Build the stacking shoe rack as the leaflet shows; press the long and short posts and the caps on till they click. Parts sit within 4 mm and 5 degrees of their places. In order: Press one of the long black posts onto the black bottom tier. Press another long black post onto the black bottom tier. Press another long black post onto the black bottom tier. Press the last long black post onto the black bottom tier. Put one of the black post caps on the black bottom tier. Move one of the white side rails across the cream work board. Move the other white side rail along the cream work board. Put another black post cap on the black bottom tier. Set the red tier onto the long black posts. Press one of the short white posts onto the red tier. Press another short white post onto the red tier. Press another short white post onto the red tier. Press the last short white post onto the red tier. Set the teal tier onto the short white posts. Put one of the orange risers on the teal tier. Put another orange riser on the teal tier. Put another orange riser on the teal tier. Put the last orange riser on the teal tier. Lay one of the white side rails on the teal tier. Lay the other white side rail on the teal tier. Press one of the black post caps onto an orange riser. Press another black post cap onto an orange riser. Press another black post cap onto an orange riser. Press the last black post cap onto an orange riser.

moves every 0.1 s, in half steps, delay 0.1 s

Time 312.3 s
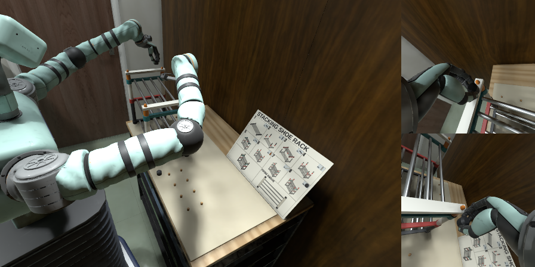C537 R495601452499600505531496595014t512525604i521553605m505551605e493579359 L448597544526596491473499404016t512475604i520446605m505448605e373581481

R496482531t505521492 L519510519
R498498517501498497500 L510510511
R498502505 L502506504
R499500498502500499500
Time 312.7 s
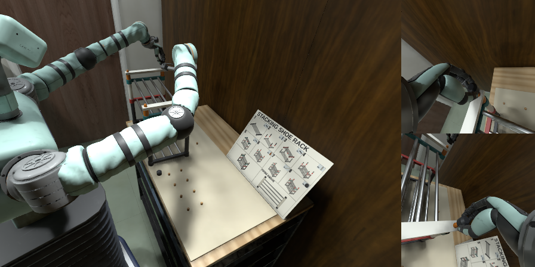C537 R494598460500600505528495596014t513525604i521553605m505551604e489578364 L452599549526596493473500404016t512475604i520446605m505448605e379580479

hold
hold
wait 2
L499496494
R502496495 L500496491
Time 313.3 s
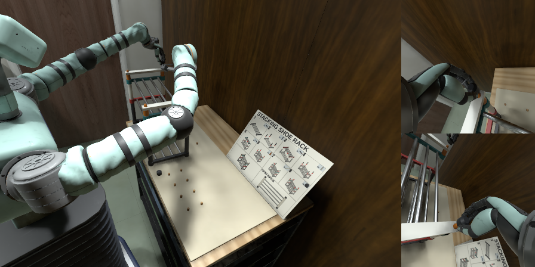C537 R494599460500600506529494596014t514525604i521553605m505551604e489578364 L451600549526596493474501404016t512475604i520446605m505448605e379581479

hold
hold
R499500494 L497498495
R499506494506500503500 L495500496
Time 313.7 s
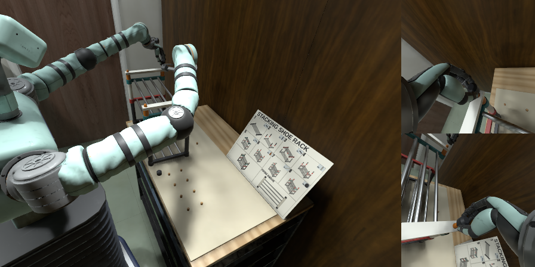C537 R495599459500600506529494596014t514525604i521553605m505551604e489578364 L452600548526596493474501404016t512475604i520446605m505448605e379581479

R501512493511500508500t502521492m500492496 L494504497498502501500
R501516493 L495510496
R500518496 L499514494
R498516496 L497516495
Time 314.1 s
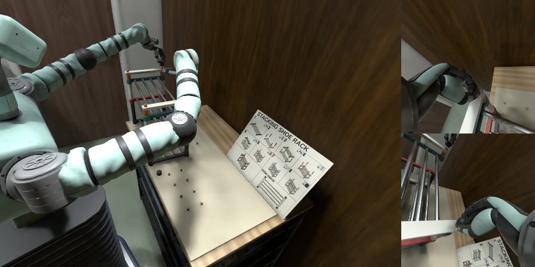C537 R495602459496599511529491595014t513525604i521553605m506551605e492582361 L451602549526596492473500404016t512475604i520446605m505448605e378582480

R498516496 L495516496
R498518496 L496516497
R498518496 L497518495
R498516496 L499514494t504479492i497514495m500509496
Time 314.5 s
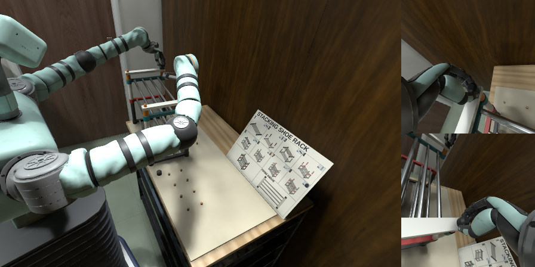C537 R495605459496599511529491595014t513525604i521553605m506552604e492584361 L451605549526596492473500404016t512475604i521446605m505448605e376585481

hold
hold
R499508498t502515495i498489496m499493497 L502502499t502485496i498511497m499507498
R499502498t501505499i499496499m500497499 L502496499t500495499i500504499m500503500
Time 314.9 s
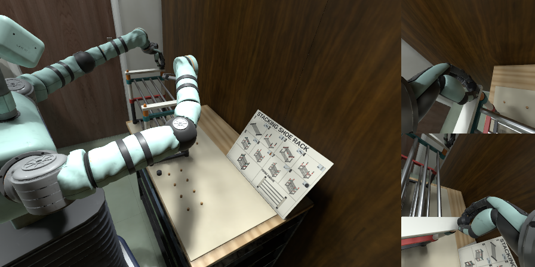C537 R494605458496599511529490595014t513526604i521554605m506552604e492584361 L451606548526596493473500404015t513475604i520446606m506447605e377585480

R499500498t500499500i500501500m500501500 Lt500501500i500499500m500499500
Rt500499500i500501500 Li500499500m500498500
Rt500499500i500502500m500502500 Lt500501500i500498500m500497500
Rt500498500i500502500m500503500 L497494495t500501500i500498500m500497500
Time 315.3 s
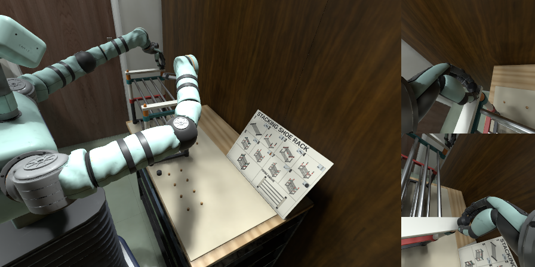C537 R494605459496599511529491595018t512524604i521556606m505553604e492584361 L451606549526596492473500404019t513477604i520444606m505446605e377585480

R498494496t500494500i500506500m500506500 L497484495t500505500i500494500m500494500
R499488498t500486501i499511500m500513501 L497474495t500511500i500490499m500489500
R499476498t500488501i499509500m500510501 L496466488503506501500
R499466494t500493501 L492462480505516502500t500506500
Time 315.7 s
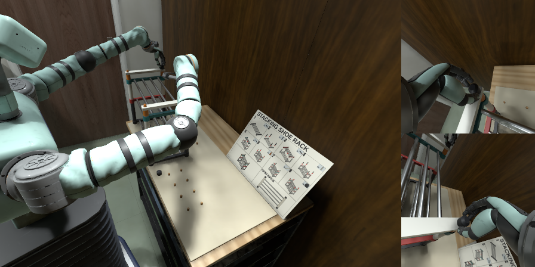C537 R495604459496599510529491595035t512516604i521564606m505563605e492583361 L451603548526596492472500404034t513484604i520437605m506438605e377583480

R495468487m500502500 L482466462507524501500i500498500e453496513
R493474479500502500500 L473474444510530502500t500501500
R490482467 L465486437511534503500
R487492457500504500500 L462492432510536502500
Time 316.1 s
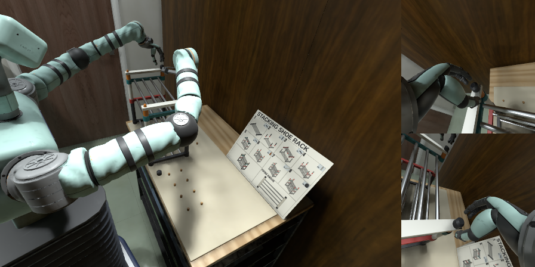C537 R494598456496599510529491595042t512512605i520567606m506566605e493580358 L447597540523597495454506411041t513488604i520433605m506434605e362583484

R483506450 L463500425510536502500
R479518443498504501500 L463504420509536504500
R476530440498504501500 L463508416509536504500
R475540443498504501500 L465514415509536504500
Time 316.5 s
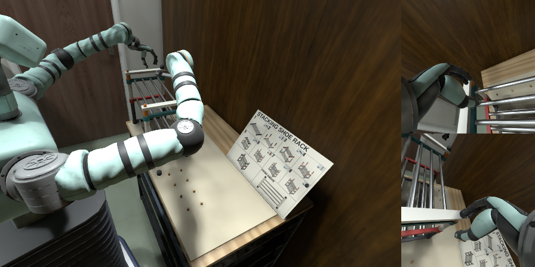C537 R490601445497599511532491594042t512512605i520567606m506566605e498581347 L440597524520598498433512427042t513488604i520433605m506434605e345585485

R474548450496504502500 L465522412509536504500
R475552457496506502500 L464528410508536503500
R475556461497506499500 L466534409508536503500
R475562466497504499500 L470542407509536504500
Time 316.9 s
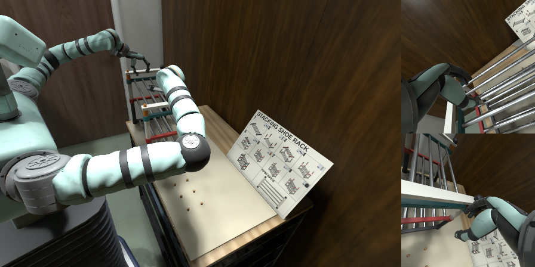C537 R484612435498600510536492593042t512512605i520567606m506566605e501585340 L433603505517598502416516448042t513488604i520433605m506434605e331586483

R477562469498506501500 L475546409509536504500
R478562471498506501500 L479548412509536504500
R476562472497504499500 L482552414509536504500
R477564474497504499500 L488558421509536504500
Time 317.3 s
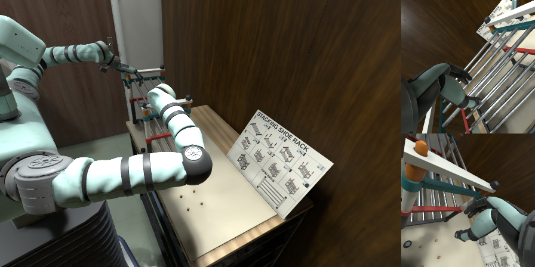C537 R479626429498600509540493591042t512512605i520567606m506566605e502592336 L428613485516599506405517474042t513488604i520433605m506434605e323587480

R478566480498506501500 L493562429509536504500
R477566482498506501500 L496564437509536504500
R476566485497506499500 L501570445510536502500
R477566487497506499500 L505576453510534502500
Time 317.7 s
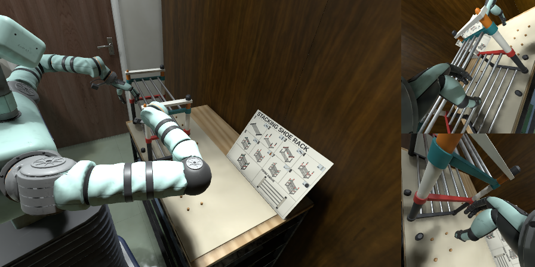C537 R474642425499600507544494590042t512512605i520567606m506566605e502600336 L427628470515598510401515502042t513488604i520433605m506434605e323594481

R477566490 L509580461511534503500
R479566491500504500500 L513580468511534503500
R480566492500506500500 L515580476511534503500
R481566494500506500500 L517578480511534503500
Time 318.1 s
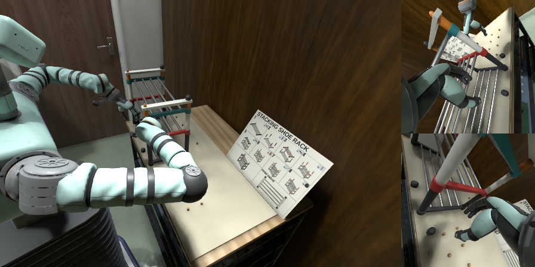C537 R470657423499600506547495588042t512512605i520567606m506566605e500611338 L429646462516598514405512528042t513488604i520433605m506434605e328607481

R481566499499504498500e487542514 L519578484511534503500
R482564500499504498500 L519580488511534503500
R485558501498504501500 L520582492513534502500
R489548501500504500500 L520580494512532501500
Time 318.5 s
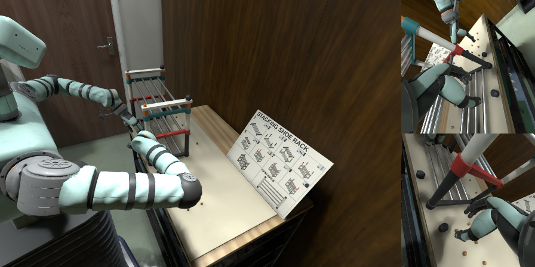C537 R466672423500600505550496586042t512512605i520567606m506566605e497620341 L434665459517597517415506553042t513488604i520433605m506434605e335618481

R493538499 L517570498510528502500
R493528499500502500500 L515556499508524503500
R495518498 L511536499505516502500
R497512499 L504520500504508500500
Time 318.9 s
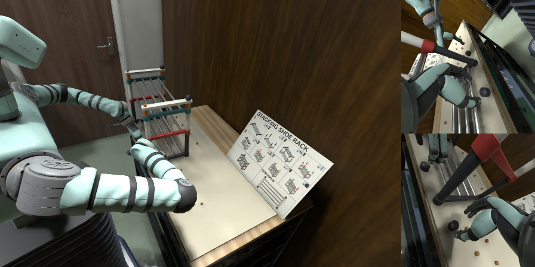C537 R465680424500600504552496585042t512512605i520567606m506566605e494625341 L437680458520596519428501569042t513488604i520433605m506434605e341625479

R499504498 L502508499
hold
L499496498500500500500
hold
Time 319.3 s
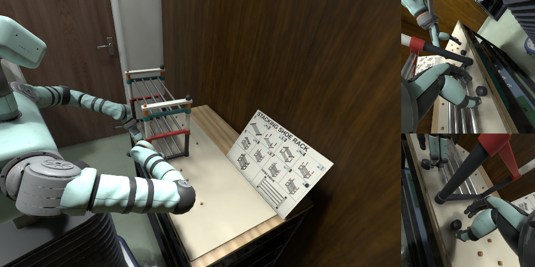C537 R464681424500600505552496585042t512512605i520567606m506566605e494625341 L438682459520596520430500571042t513488604i520433605m506434605e342626479

hold
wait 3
R499498498 L500496500
hold
hold
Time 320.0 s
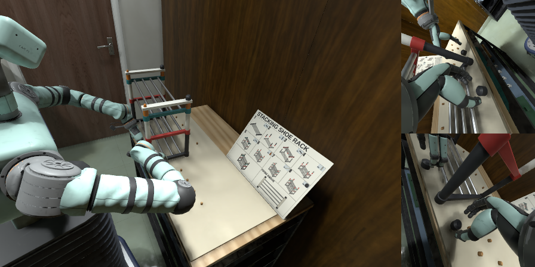C537 R465681424500600505552496585042t512512605i520567606m506566605e494626341 L438682459520596520429500571042t513488604i520433605m506434605e342626479

L499498498
R499496498
R497502499 L499504498
R496514502500502500500 L500514500
R498522501 L501522502500502500500
R499522498 L500522500
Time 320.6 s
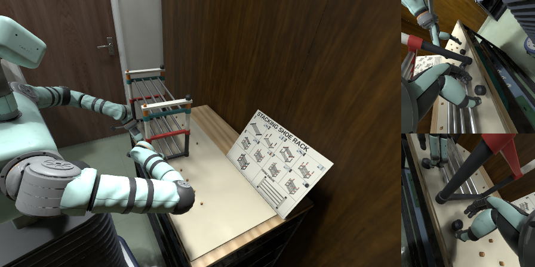C537 R464684424500600504553496585042t512512605i520567606m506566605e493628342 L438684459520596520430500571042t513488604i520433605m506434605e342628478

R499516498 L499514498
L499504498
hold
hold
